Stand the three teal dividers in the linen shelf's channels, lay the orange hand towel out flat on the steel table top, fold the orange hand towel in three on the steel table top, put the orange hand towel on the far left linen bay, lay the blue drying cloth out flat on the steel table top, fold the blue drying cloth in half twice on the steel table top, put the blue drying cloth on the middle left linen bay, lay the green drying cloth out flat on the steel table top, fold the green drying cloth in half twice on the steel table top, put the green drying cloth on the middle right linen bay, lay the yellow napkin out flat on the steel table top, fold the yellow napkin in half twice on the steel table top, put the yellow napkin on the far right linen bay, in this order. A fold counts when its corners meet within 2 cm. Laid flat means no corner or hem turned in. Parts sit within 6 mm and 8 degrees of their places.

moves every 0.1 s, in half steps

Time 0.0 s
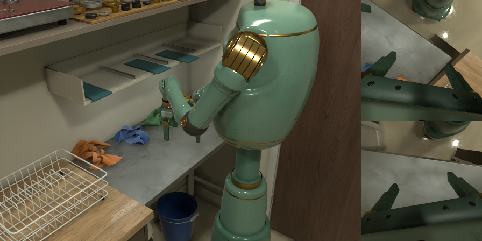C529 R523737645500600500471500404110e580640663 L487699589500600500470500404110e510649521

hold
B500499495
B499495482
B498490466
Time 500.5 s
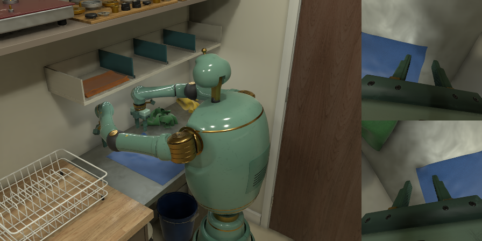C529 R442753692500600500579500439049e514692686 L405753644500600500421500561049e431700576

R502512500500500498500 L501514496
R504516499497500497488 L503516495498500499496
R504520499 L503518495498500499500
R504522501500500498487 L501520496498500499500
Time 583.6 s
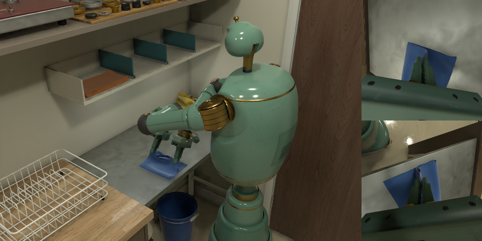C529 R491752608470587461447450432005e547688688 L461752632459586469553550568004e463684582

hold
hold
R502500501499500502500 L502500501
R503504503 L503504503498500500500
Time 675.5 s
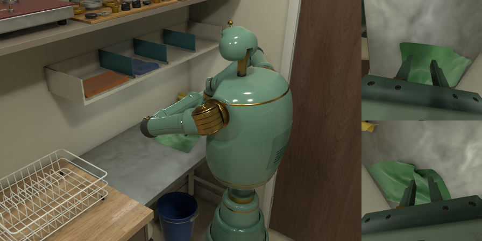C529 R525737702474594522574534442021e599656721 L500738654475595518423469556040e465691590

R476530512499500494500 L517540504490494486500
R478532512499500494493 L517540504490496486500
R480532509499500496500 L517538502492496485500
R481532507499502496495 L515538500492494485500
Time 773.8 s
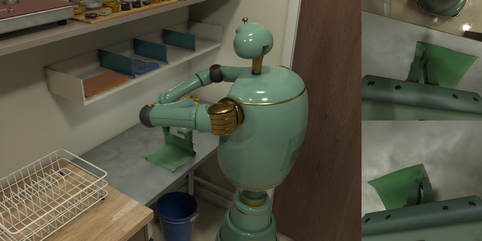C529 R479743662500598517561486578007e543664675 L508743639508599511439514422011e467670574

hold
hold
R500500500
hold
hold
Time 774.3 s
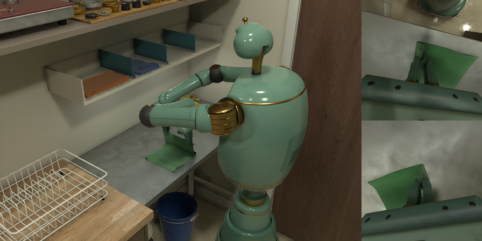C529 R478743662500598517561486578007e543664674 L508743640508599511439514422011e467670574

hold
R504498499 B500501500
R507498502 L506500500 B501502500
R509500504 L511498503 B502504500
R514500505 L514500505 B503506500
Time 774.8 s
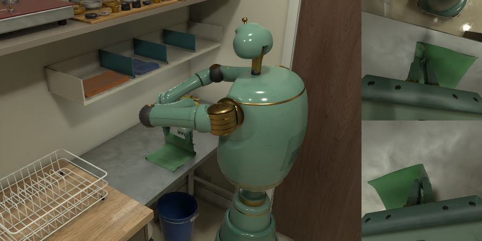C529 R479743662500598517561486578007e543664675 L508743639508599511439513422011e467670574

R516498504 L516500506 B504508500
R518498506 L518500506 B505509499
R520500507 L520498507 B506510499
R525500510e513486519 L525498510 B507511500
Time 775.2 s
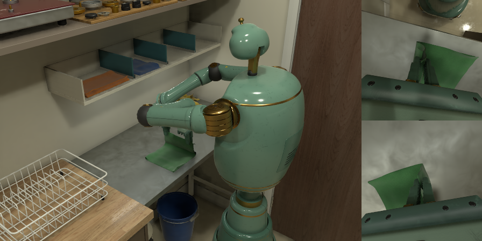C529 R479743662500598517561486578007e542662678 L508743639508599511439513422011e464670576

R528500511 L527500510 B507512500
R527498510 L529500509 B507513499
R529498509 L529498509 B508514499
R530500511 L530498511 B508514500
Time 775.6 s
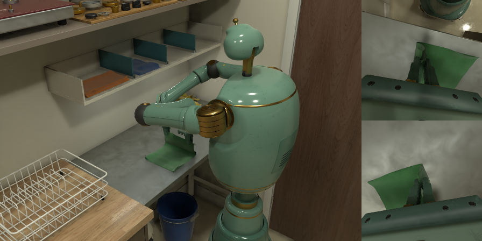C529 R479743662499598517561487578007e539660680 L508743639508599511439513422011e461670578

R528500511 L528500511 B508514500
R530498511 L530500511 B508514499
R529498509 L529500509 B507513499
R527500510 L527498510 B507513500
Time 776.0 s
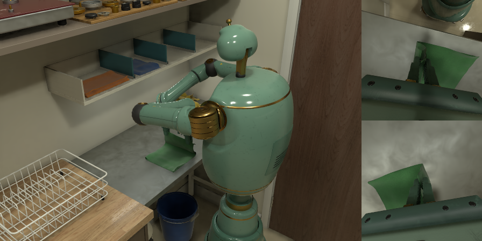C529 R479743662500598517561487578007e538658682 L508743640508599511439513422011e459670580

R525500510 L525498508 B507512500
R523500509 L523498509 B506511500
R520500507 L520500507 B506509500
R518498506 L518500506 B505508499
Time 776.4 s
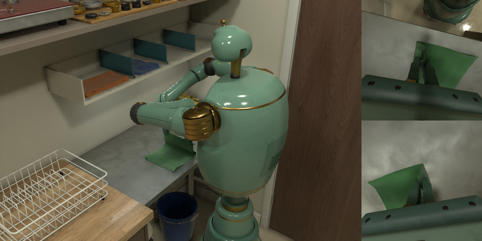C529 R479743662500598517561486578007e536658684 L508743639508599511439513422011e457671582

R514498505 L516500506 B504507499
R511500501 L511498503 B503505500
R509500502 L506498500 B502503500
hold
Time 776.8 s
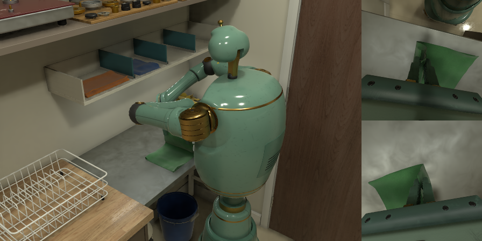C529 R478743662500598517561486578007e536657684 L508743639508599511439514422011e456671582

hold
hold
R500498498502498500500
hold
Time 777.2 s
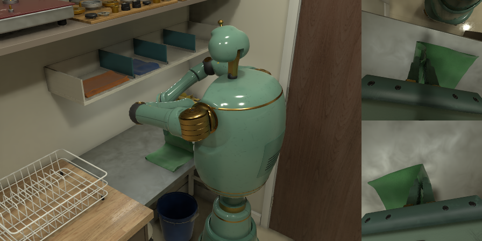C529 R479743662500598518561486578007e535657684 L508743640508599511438513422011e456671582

R500498500500500500500
hold
hold
R501500498
hold
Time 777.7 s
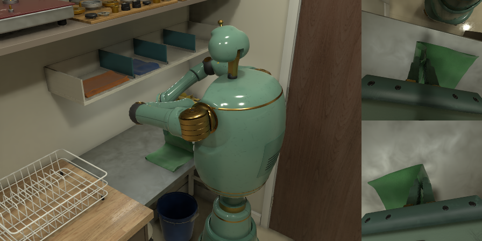C529 R479743662500598518561486578007e536657684 L508743640508599511438513422011e456671582

R500498500
R500498500
R500498498 L500498498
R497498495502500500500 L499496494502500500500
R494496491503500497500 L494494491503500497500
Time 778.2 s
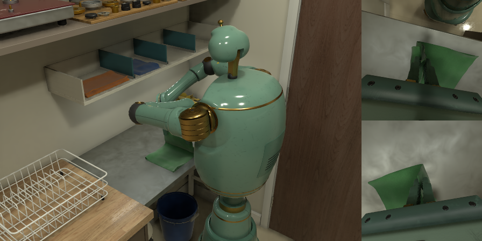C529 R478743662500598518561486578007e535657684 L508743639508599511438514422011e455670582

R491494488503500497500 L491494488503500495500
R488494486503500497500 L490496486505500495500
R488496485505500497500 L490496484505498497500
R490496484505500495500 L487496483505498497500
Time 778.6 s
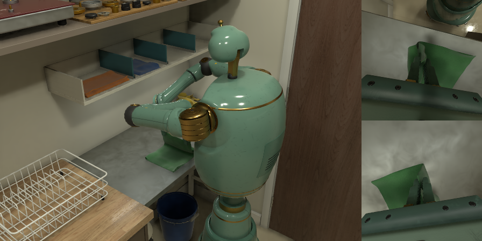C529 R476742659503598521561482577007e531657680 L505742636511598515439519423012e451671577

R489496482505500495500 L487496483505500495500
R487498483505500497500 L489498482505500495500
R487498483505498497500 L489498482505500497500
R487500483505500497500 L487500483505500497500
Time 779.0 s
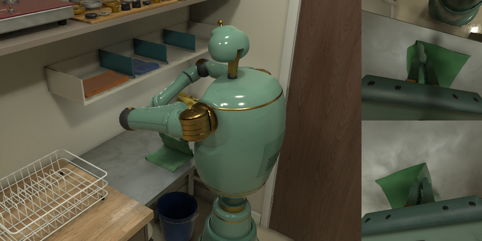C529 R474742656505597524560477577007e526656675 L503742633514597518440523423012e446672571

R487502483505500497500 L488502485505500495500
R488504485505500495500 L488504485505500495500
R490504484507500494500 L488504486505500497500
R490504484507500496500 L488504486505500497500
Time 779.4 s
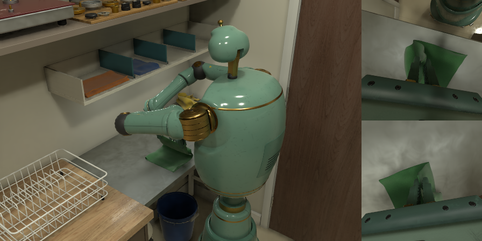C529 R470742652509595529559471576007e521658669 L500742629517596522441528424012e443674564

R490504484505500497500 L488504486505500497500
R491504488503500497500 L491504490505500497500
R494502491 L496504491503500497500
R497500497502500500500
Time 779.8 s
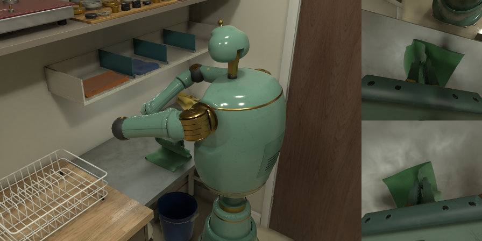C529 R468743649512594532558468575007e518659664 L498743627520595526442533426012e441676559

L500500498
hold
hold
hold
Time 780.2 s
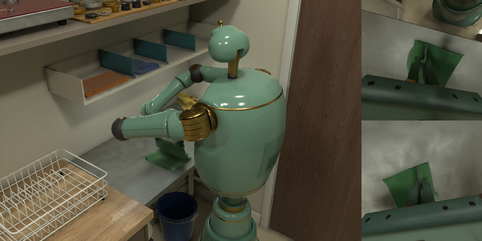C529 R468743649512594532558467575007e518659664 L498743627520595526442533426012e441676559

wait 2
R500502498 L500502498502500500500
R499506496501500498500 L497504497501500498500
R497508495503500497500 L497508495503500497500
R494510493505500497500 L496510491505500497500
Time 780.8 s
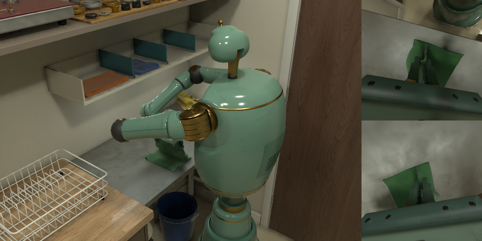C529 R468744649513594533558466574007e517660662 L497744626521594527442534426012e440677557

R493512489505500497500 L495512489505500497500
R493514489505500497500 L493514487505500495500
R493514489507500496500 L495514489505500495500
R496514491507500496500 L493514489507500496500
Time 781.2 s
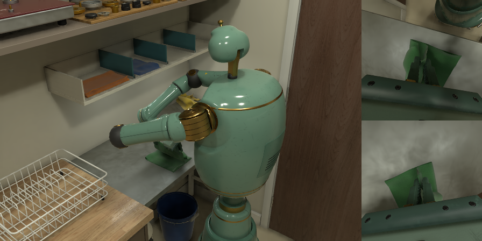C529 R466748646516592537557461573007e514664656 L496748624524592531443539427012e439680551

R494512491505498497500 L493514489507500496500
R494514491505498497500 L494516491505498495500
R494514491505500497500e493528471 L494516491505500495500
R494514491505500497500e494532470 L494516491505500497500
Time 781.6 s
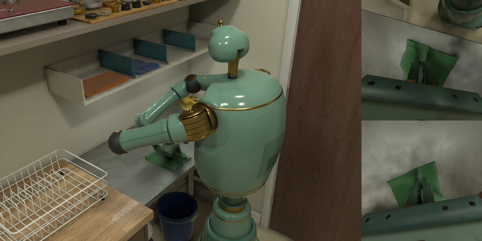C529 R465751645518589541555456571007e513668650 L494751622527590535445544429012e439684545

R494516491505500497500e494532470 L494514491505500497500
R494516491505500497500e494530470 L495514489505500497500
R494514491505500497500e496528470 L494514491505500497500
R494512493e499524471 L494514493503500497500
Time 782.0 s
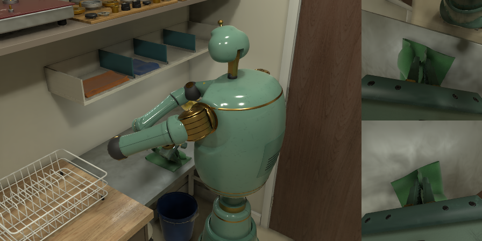C529 R463754643521587544554452569007e512675644 L493754620529588538446548431012e439686540

R496510493504500499500e500520477 L497510495503500497500
R499508496e500518484 L499506496
R499504496e500510492
Re499502496
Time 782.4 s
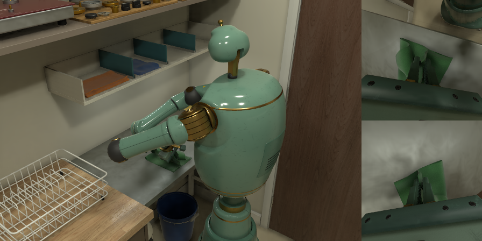C529 R462756642522586546553450568007e512678640 L492756619531587540447550432012e440687538

L502500500
L502500500
hold
R500500500500500498500
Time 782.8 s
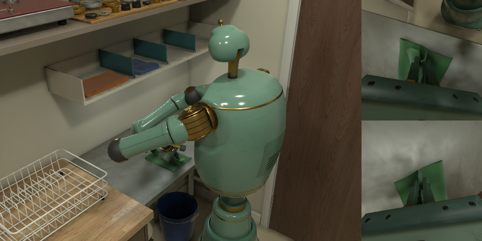C529 R462756642522586546553450568007e512678640 L492756619531587540447550432012e440687538

hold
hold
L500502498
R500504498502500500500 L500504498502500500500
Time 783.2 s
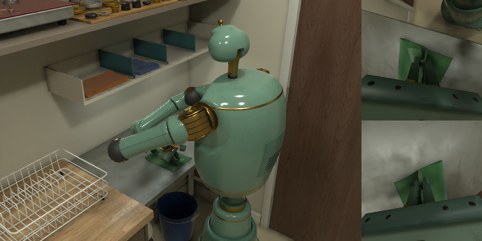C529 R462756642523586545553450569007e512679639 L492756619531587540447550432012e440687538

R499508496 L497508497
R497510495502500500500 L497510495501500498500
R495510495502498500500e500520477 L497510495501500498500
R496510493504498499500e505528472 L497510495503500497500
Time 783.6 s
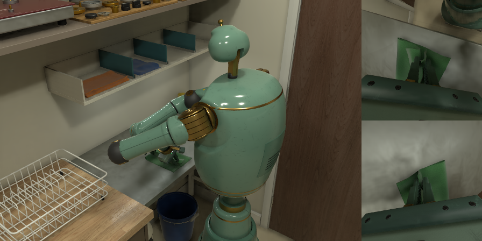C529 R462758641523585547552449568007e512682635 L491758618532586541447552432012e440688536

R495506489502498500500e510538473 L497508495
R501504496502500500519e514542482 L497504497502500500518
R508500506500502500500e515530509 L503496503
R507494511499502502521e513516534 L506490509497500503515
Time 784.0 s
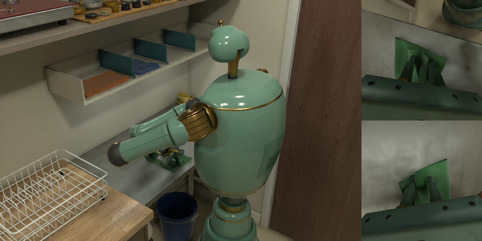C529 R462759640524585547552448568026e515689632 L491760617533585542448553433030e440689535

R504492507492500508500e516510554 L506490507490500509500
R502496501485500512510e520510563 L503494503485500512516
R501498498481500515500 L503494505481500515500
R501498498479500516510 L503498505478500518518
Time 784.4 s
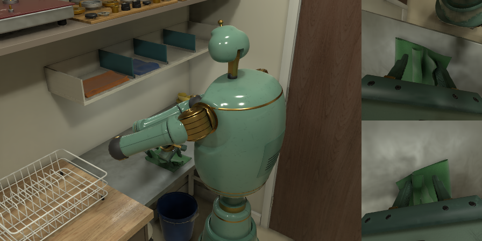C529 R462758641518590540555457571046e519691644 L492758619527590534444544429060e440687543

R500496498479500516500 L504496507479500516500
R498498499481500515510 L504498507481500515516
R497500497483500515500 L501500506481500515500
R499498496483500513510 L501500504481500515514
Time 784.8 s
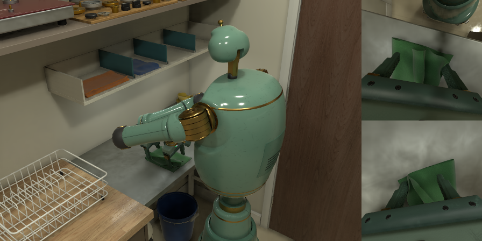C529 R462758640506597525560477577066e524693655 L492758621514597518440523423094e442682556

R500498498483500513500 L500502502483500513500
R500500500485500512500 L500502502486500512500
R500500500491500506500
L500500500497500503500
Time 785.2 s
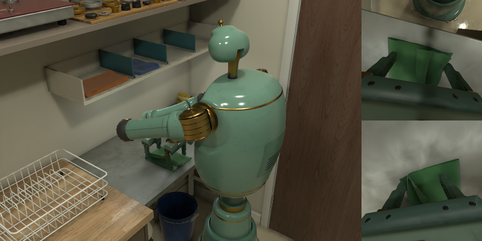C529 R461758640498599515561489579076e529695660 L492758621507599509439511422108e445680563

hold
hold
hold
hold
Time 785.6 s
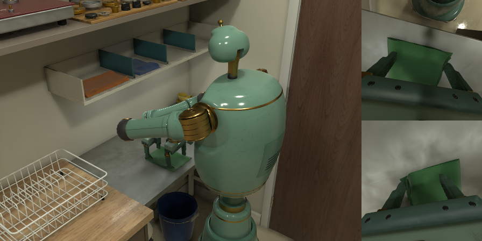C529 R461758640498599515561489579076e528695660 L492758621506599508439510422108e445680564

hold
hold
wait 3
R491500490495500503496 L490500484497500503482
R482502480490500509486 L479504468491500506464
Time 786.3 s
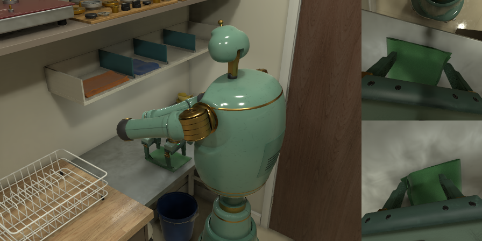C529 R461758639497599513561491579072e528695660 L491758620506600507439509421100e444679563

R479506476490500509500 L477504465490500509500
R482508478490500509492 L477506467490500509484
R483508484492500508500 L482508470490500509500
R489506488491500506492 L487508474491500506490
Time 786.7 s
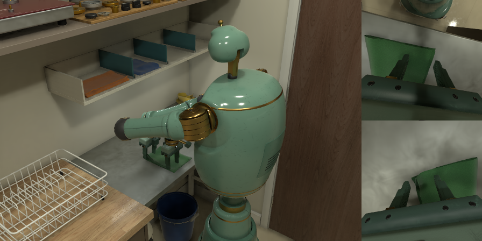C529 R456760635491599506561501579054e528696658 L486760613500600500439499421056e443678562

R491506488493500506500 L491506480493500504500
R490506486497500503494 L490506484495500503494
R490504484499500502500 L492506485
R490502486499500502496 L492504485500500500496
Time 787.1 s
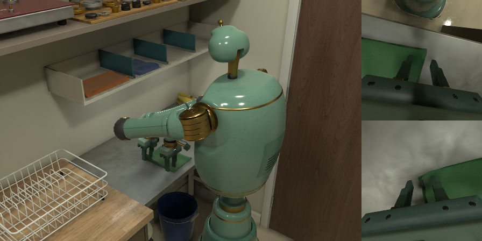C529 R454761632489599503561505579040e528697656 L484761609497600496439495421040e442677561

R490502486 L492502485500500500500
R490502486500500500500 L490502486
R490500486 L490500486
R490498486 L490500486
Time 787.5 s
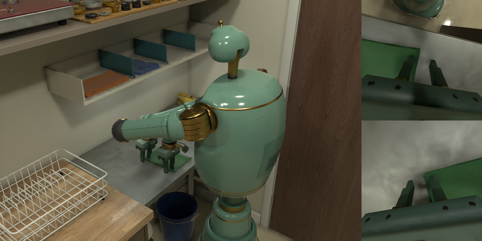C529 R452761629489599502561505579036e526697653 L482762606497600496439495421036e441677558

R490498486 L488498486
R490496486 L490496486
R491488488 L493488487
R494478491 L494478491
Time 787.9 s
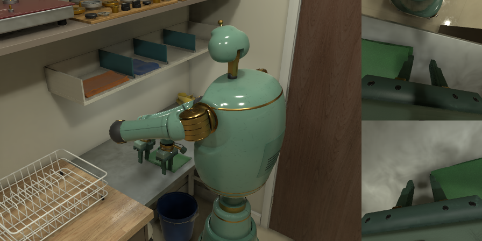C529 R450760626489599502561505579036e523696650 L480761603497600496439495421036e439676554

R500466498 L498466499
R503458505 L502462501
R503472505 L503474503
R502492501
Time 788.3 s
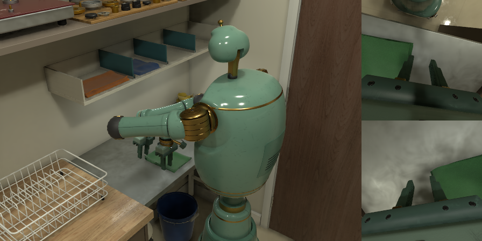C529 R450753627488599502561506579036e523693652 L480754603497600496439495421036e438672554

L500498500
hold
hold
hold
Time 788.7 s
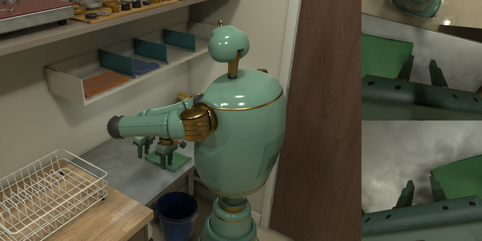C529 R450754626488599502561505579036e523694652 L480754603497600496439495421036e438671554

R504494507500502500500 L506500509500500500504
R506490515500502500504 L513500517502500500511
R510490524500504500500 L519500526
R514488531501506498500 L523500533501500498509
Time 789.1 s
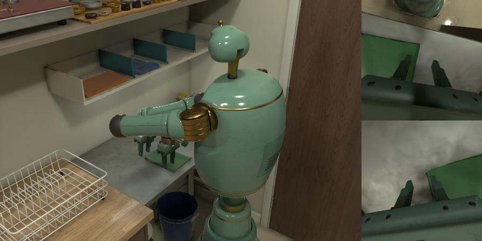C529 R451752631489599503563505577040e525693655 L483754607498600497439496421056e439672558

R518486537501508498500 L524500539503500497500
R521484540502508500500 L525500541505500497509
R523484542500508500500 L522500538
R525486541500508498500 L519500532504500499505
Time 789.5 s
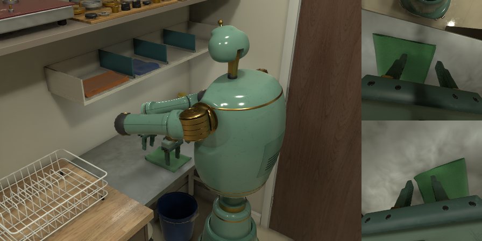C529 R456749639489599504568504573040e529693662 L487754616499600499439499421070e443674565

R524488539501508498500 L515500527
R524488539501508498505 L512500524502500500504
R525488541501508498500 L510502522
R525486541500510500500 L508502523500500500504
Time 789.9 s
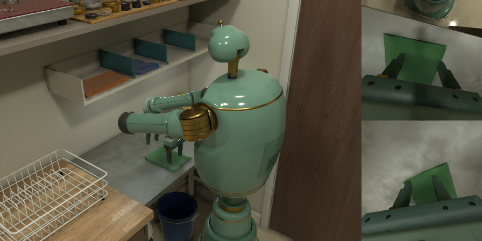C529 R461746648491599505572503569045e533692669 L490755621500600500439500421078e446675569

R525486541500510500500 L507502521
R527488541501508498500 L507504519502500500504
R528490538501508498500 L506506515
R528490538501508498500 L502506510500500500500
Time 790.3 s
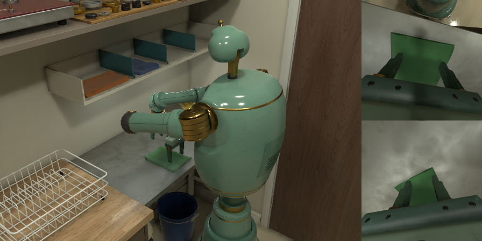C529 R467744657492599507577502564045e539691676 L491756625500600500439500421082e448676572

R528490538501508498504 L501506506
R530492536500508500500 L501508504
R532494535500508500500 L500512500
R531494533501508498500 L502514500500500500505
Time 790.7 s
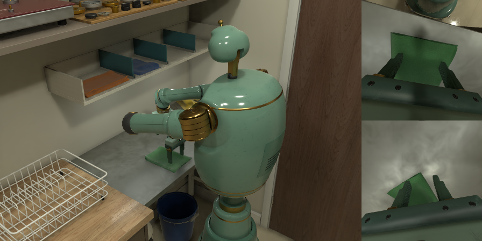C529 R473742665492599508580502559049e546689681 L491758626500600500438500421082e449677572

R533492533501508498500 L502514500
R534492535500506498500 L500516500
R533494531500506498500 L500516498500500500497
R530494527502506500500 L500514498
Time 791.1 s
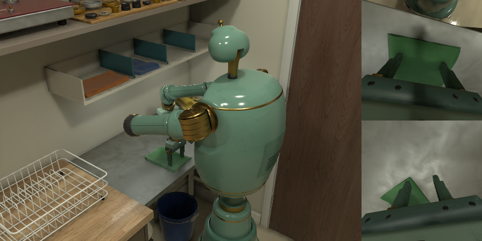C529 R480741672494599508583500555049e552688686 L491762626500600500439500421084e450680572

R522496521502504500500 L498510499
R516496514500504498500 L500508498
R508498508
hold
